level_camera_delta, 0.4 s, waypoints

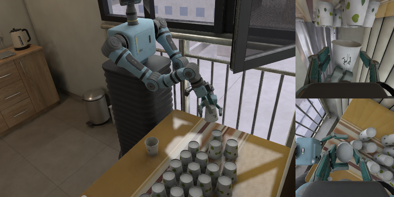R 248 707 997, 40 91 -6, -14 0 -99, 48. L 254 745 996, -14 1 -99, 99 5 -14, 86. Camera 902, -5 53 85, 99 10 0

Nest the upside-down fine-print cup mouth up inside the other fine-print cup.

R500500500500499499499 L500499500500500500467
